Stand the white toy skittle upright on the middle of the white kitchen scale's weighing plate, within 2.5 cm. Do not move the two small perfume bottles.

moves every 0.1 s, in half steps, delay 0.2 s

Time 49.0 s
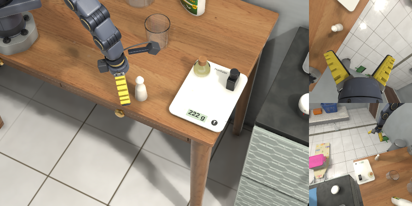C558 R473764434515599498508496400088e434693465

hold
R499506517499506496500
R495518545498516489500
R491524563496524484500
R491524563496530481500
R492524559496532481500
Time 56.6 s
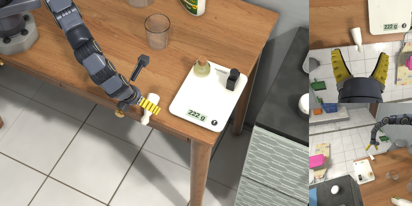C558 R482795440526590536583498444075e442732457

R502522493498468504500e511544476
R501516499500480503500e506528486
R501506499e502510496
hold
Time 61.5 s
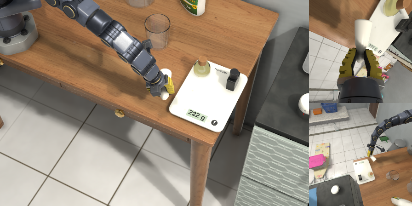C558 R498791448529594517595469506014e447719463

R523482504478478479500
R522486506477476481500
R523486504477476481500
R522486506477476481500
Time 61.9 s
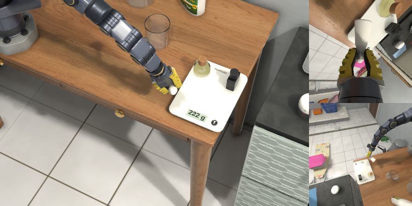C558 R503788449541591507587459528014e447715467

R521486505477478481500
R521488505477478481500e492506518
R521488505478478482500e488514514
R524490508477476481500
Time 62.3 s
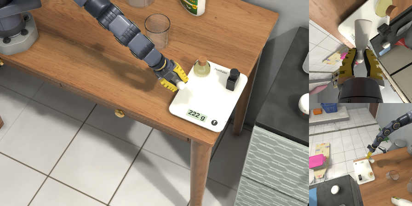C558 R507784451553585500573454550014e446714471

R522492506477476481500
R521494508477476481500
R522494509477476481500
R524494508477476481500
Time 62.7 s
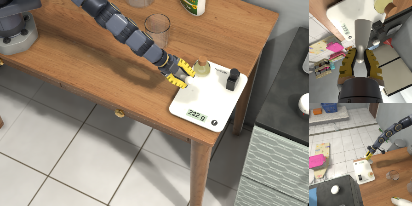C558 R512783452565576497556455569014e442719473

R522496509478476479500
R524496511478476479500e485536487
R524500511477478481500e493530490
R525500509477478481500e498530489
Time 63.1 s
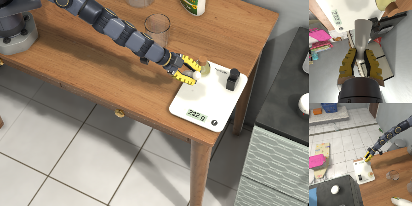C558 R517782455576565498536461585014e438727471

R525504512477476481500e498536486
R524508514475476482500
R522514515475476482500
R522522515477476481500
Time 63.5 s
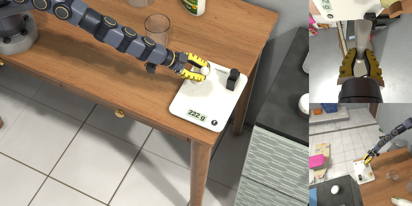C558 R523782458585552502515472595014e438735468

R519526515477476481500
R515536513478476482500
R512544510479478484500e499578487
R508554512484482485500e502572493
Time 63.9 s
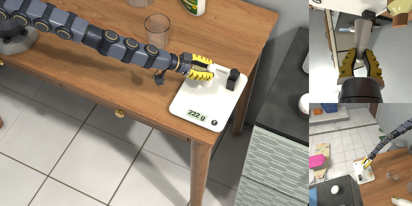C558 R527786461591540509495489599014e437751464

R503554509490490493500e503554497
R501544504e506534500
R500530500e506516500
R501516501e506506500
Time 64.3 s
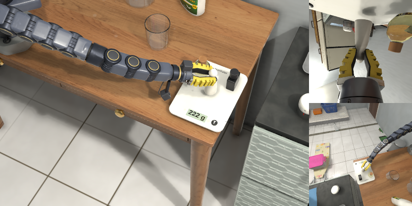C558 R529796462593533515484500599014e438763463

R499516501e504504499
Re503504500
R499516501500500503500
hold
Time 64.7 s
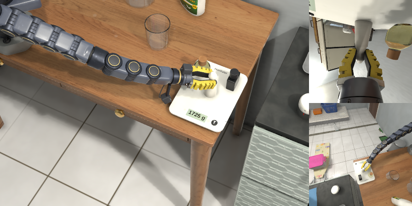C558 R529798462594532515484500599015e438763463

hold
R501510501
R501504501501500504529
hold
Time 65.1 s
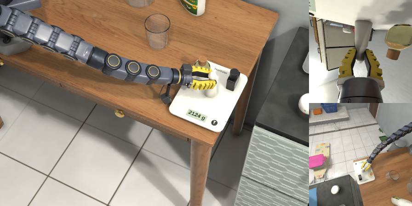C558 R529798462594532515484501599015e438763463

hold
R499500501500500500500
R494496500
R473488495e479476492
